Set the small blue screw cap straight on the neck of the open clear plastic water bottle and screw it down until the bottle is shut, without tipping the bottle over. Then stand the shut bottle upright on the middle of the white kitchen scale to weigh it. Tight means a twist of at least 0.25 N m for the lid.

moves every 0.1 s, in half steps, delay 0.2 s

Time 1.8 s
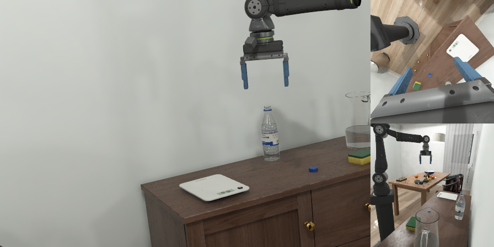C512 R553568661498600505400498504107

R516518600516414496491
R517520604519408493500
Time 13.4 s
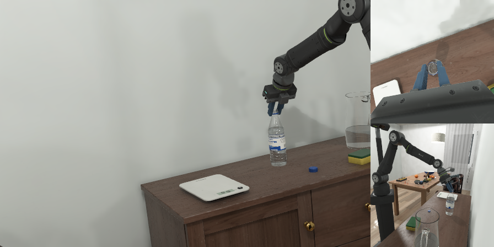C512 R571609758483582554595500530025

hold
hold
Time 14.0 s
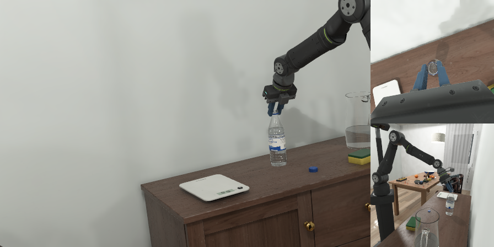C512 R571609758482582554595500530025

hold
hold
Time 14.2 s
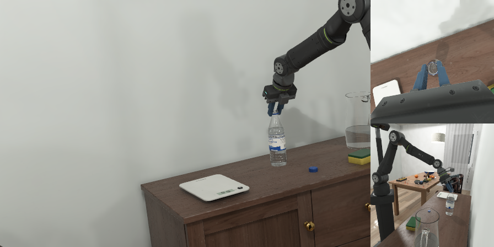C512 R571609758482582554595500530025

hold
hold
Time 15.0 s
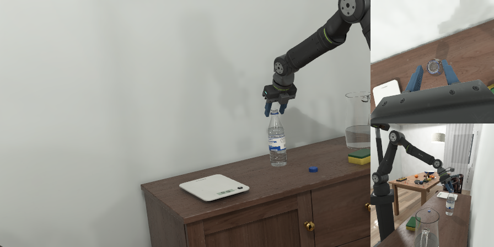C512 R571609758482582554595500530050

hold
hold
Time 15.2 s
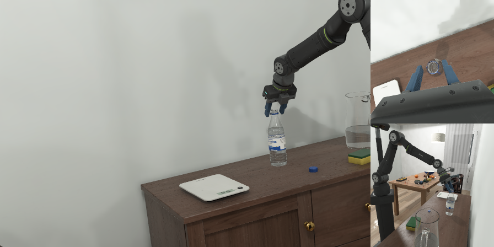C512 R571609758482582554595500530050

R506484487
R511470474498500499505
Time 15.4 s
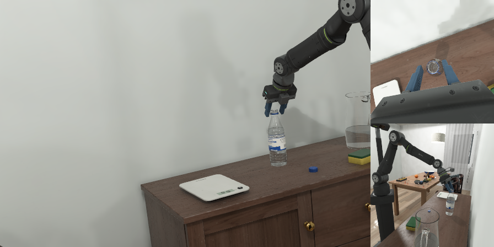C512 R571609758482582554595500530050

R521470460
R533490449496500499504
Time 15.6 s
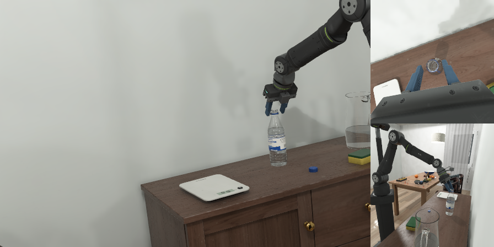C512 R572605754483583554595500530050

R551520435485502496500
R564554428471506494500
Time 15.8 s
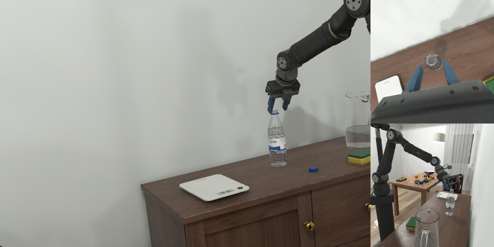C512 R575604750483583553595500530055

R568578428461508491500
R564592433457510490504
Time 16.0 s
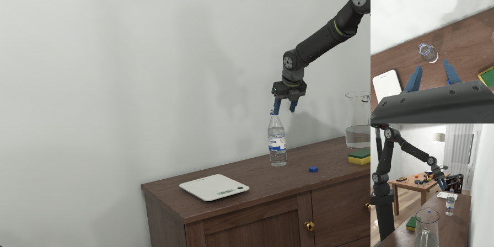C512 R582609742485588545596501528054

R556602441456510488500
R548604449458510488506
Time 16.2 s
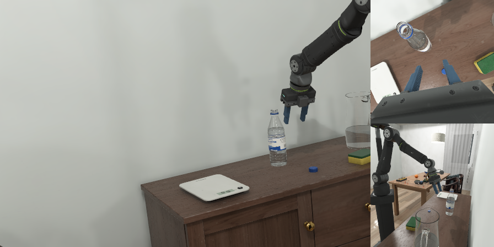C512 R590621733491596528597502524054

R536602460460510489500
R525592472465508490500
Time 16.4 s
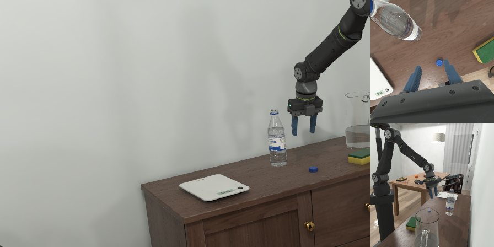C512 R594630729495599516598502521060

R511570484479504494500
R504544495
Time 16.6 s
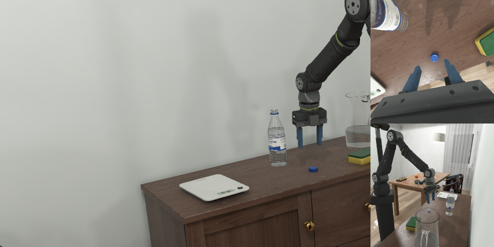C512 R597640726498600503598501518060

R500526500
R500514500
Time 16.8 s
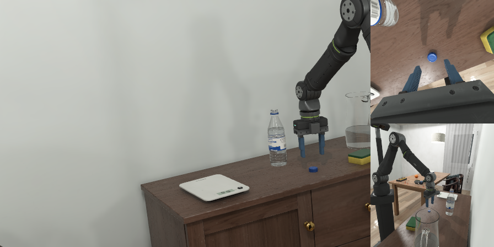C512 R597646725499600500598501517060

R500506500
R500504500
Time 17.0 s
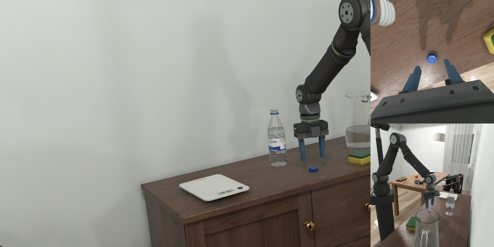C512 R597647725499600500598501517060

hold
hold
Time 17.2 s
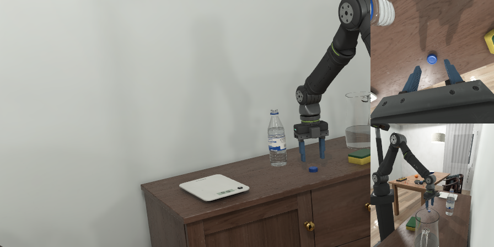C512 R597647725499600500598501517060

hold
R499516502500500500494
R499532502500500500487
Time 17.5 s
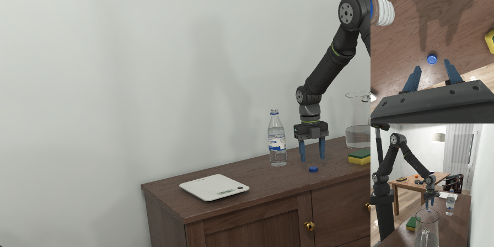C512 R597648725499600500598501517060

R499540502
R500538500500500500480
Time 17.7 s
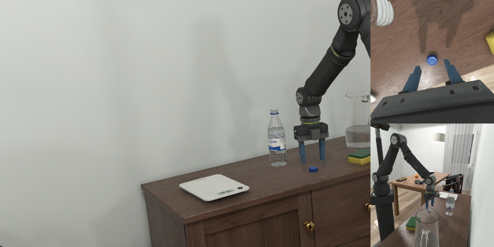C512 R597652725499600500598501517060

R500530500
R500520500
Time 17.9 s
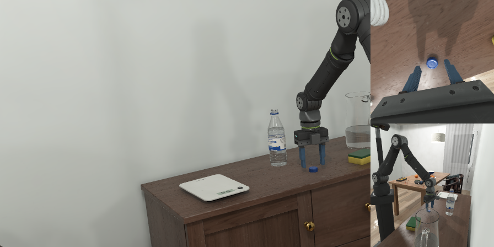C512 R597655725499600500598501517043

hold
R500504500
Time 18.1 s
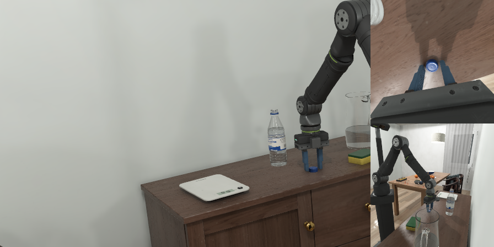C512 R597657725499600500598501517040

hold
R500500500500500500460
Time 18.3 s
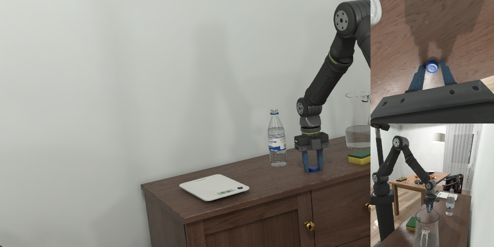C512 R597658725499600500598501517040

hold
hold
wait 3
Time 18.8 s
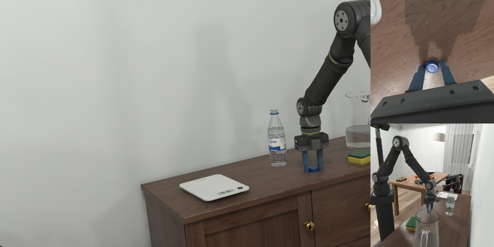C512 R597658725499600500598501517031

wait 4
R500480500
R500460500
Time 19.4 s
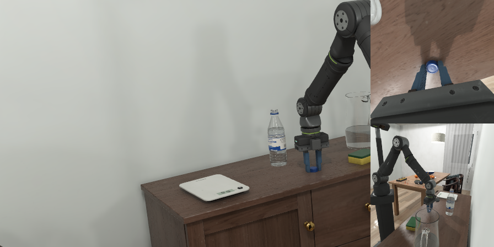C512 R597657725499600500598501517030

R500452500
R500458500
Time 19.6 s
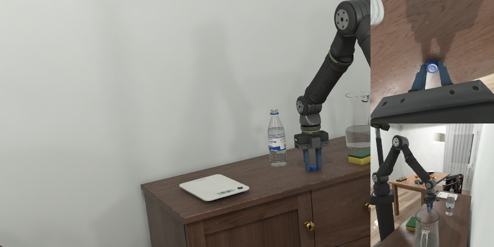C512 R597653725499600500598501517030

R500474500
hold
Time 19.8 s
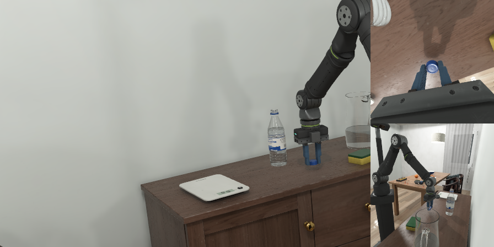C512 R597648725499600500598501517030

hold
R497466503
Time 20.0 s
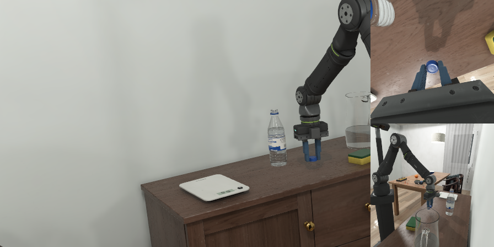C512 R597648725499600500598501517030

R493428510500498500500
R484396520
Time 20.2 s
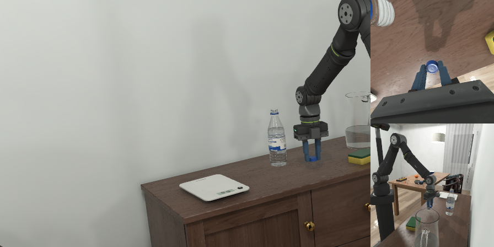C512 R596643726499600500598501517030

R474386532499498498500
R463380542500496500500
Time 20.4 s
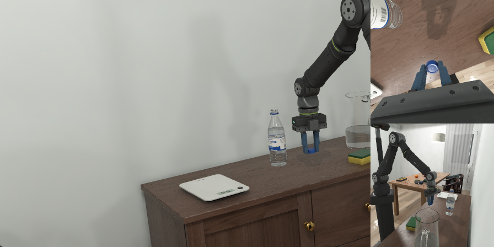C512 R595635728499600500598501518030

R457388550500496500500
R450392559500496500500
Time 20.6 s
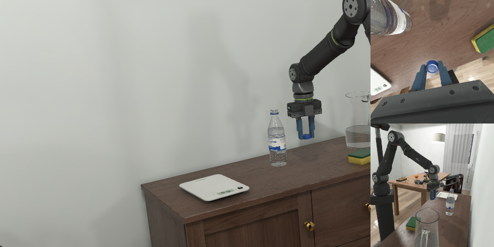C512 R592622732500600500598500519030

R447404564
R443414569500496500500
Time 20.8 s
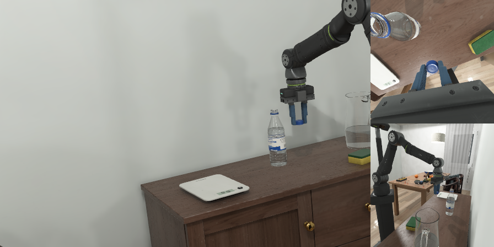C512 R585607740500600500598500521030

R441432571
R447462562500498500500
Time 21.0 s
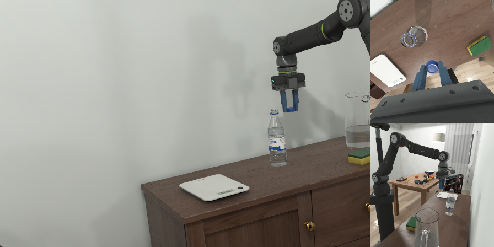C512 R581600745500600500598500522030

R459492549500498500500
R475520530
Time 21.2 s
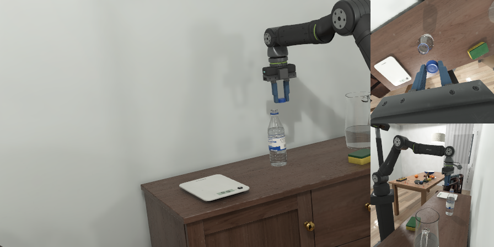C512 R575595752500600500597500523030

R488538513
R495532503
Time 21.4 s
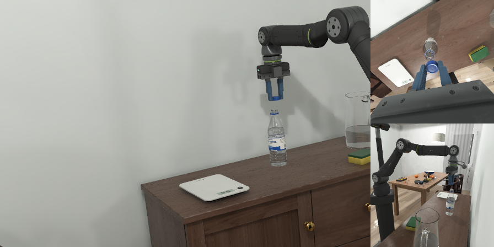C512 R572596756500600500597500524030

R498520499
R500510500
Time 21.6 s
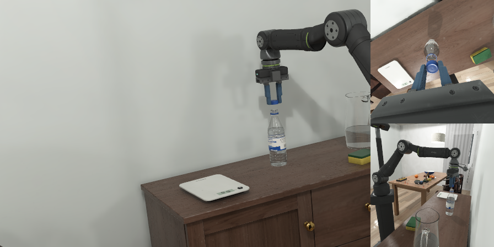C512 R572600756500600500597500523030

hold
R500502500
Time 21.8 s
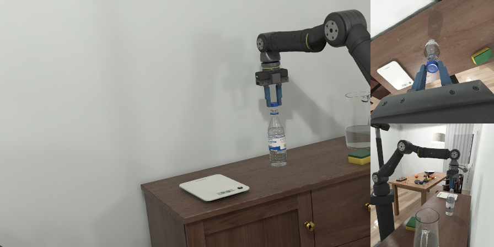C512 R571601756500600500597500523030

hold
hold
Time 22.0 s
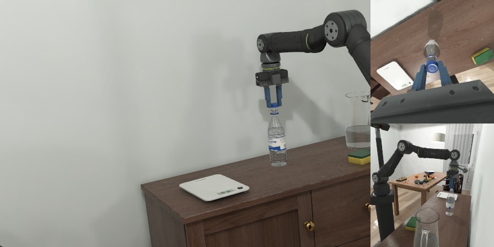C512 R571602756500600500597500523030

hold
R499506504
R496512505
R497516503
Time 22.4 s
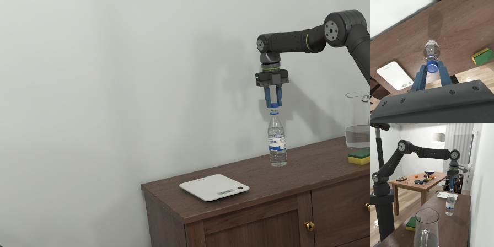C512 R571602756500600500597500524030

R499514502
R500512500
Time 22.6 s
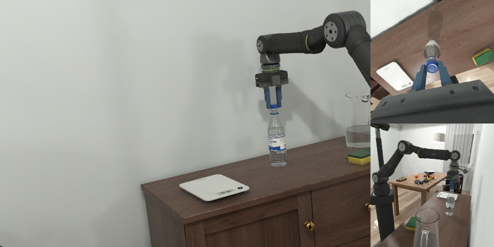C512 R571603757500600500597500523030

R500508500
hold
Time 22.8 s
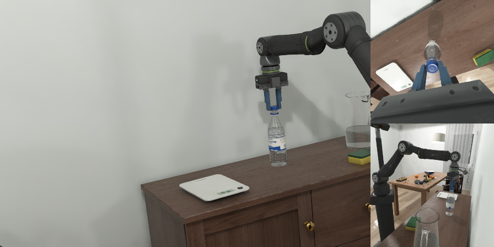C512 R571605757500600500597500523030

hold
hold
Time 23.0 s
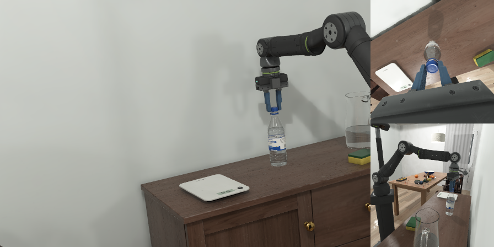C512 R571606757500600500597500523030

R500504500500520500500
R500508500500556500500
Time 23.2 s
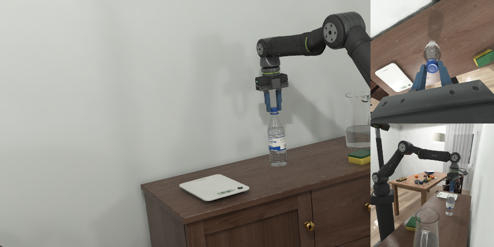C512 R571606757500600500597500523030

R500512500500584500500
R500518500500594500500
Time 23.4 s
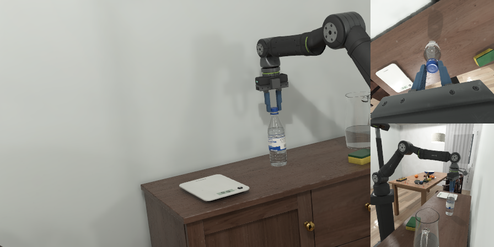C512 R571606757500600500600500506030

R500524500498594499500
R498530499498596499500
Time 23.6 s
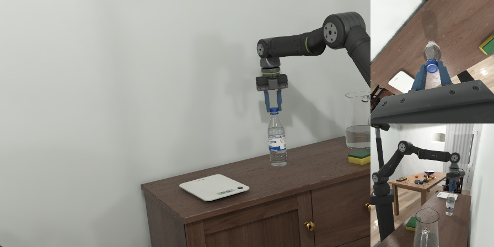C512 R571606757500600501596500472030

R498532499498594499500
R498536499498594499500
